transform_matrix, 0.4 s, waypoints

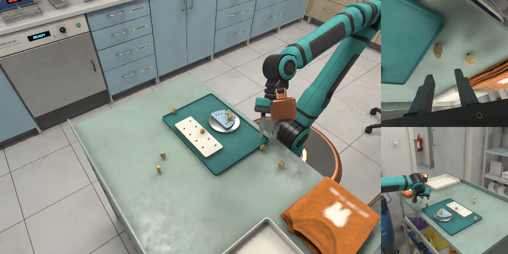R 419 43 82, 50 35 -79, -58 82 -1, 33. Camera 1004 286 732, -47 -50 -72, -72 69 -1
matrix: -0.642 -0.578 0.504 0.419 -0.461 0.816 0.348 0.043 -0.612 -0.009 -0.791 0.082; gripper: 0.033

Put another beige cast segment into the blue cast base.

matrix: -0.280 -0.935 0.218 0.430 -0.738 0.355 0.574 0.095 -0.614 -0.001 -0.789 0.068
